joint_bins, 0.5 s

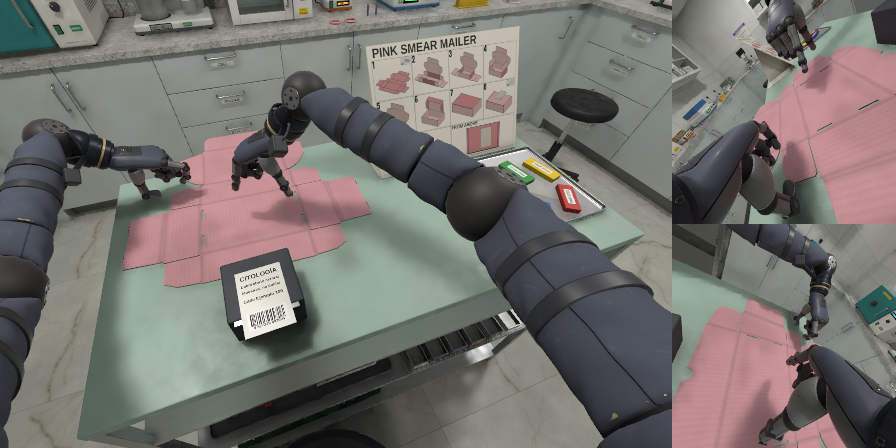R joints 78 -3 -70 54 86 -67 -30, 591 155 959, 0 0 -100, 15 99 0, 69, tips 15 -11 124, 15 103 125, 6 43 74, -9 40 66, -21 39 60. L joints 58 37 -19 41 84 -87 -77, 651 382 900, 9 -19 -98, -44 87 -21, 30, tips 15 -16 107, 16 -78 107, 6 -44 74, -10 -40 66, -22 -39 60. Torso joints 672. Base. Head 0 49. Camera 128 1 1380, 66 0 -75, 0 -100 0

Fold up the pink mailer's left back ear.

124 125 77 113 164 170 111 182 128 128 128 128 128 128 128 128 128 128 128 128 128 128 128 129 128 128 127 128 128 127 81 128 128 128 128 128 128 128 128 128 128 128 128 128 128 128 128 128 128 128 128 128
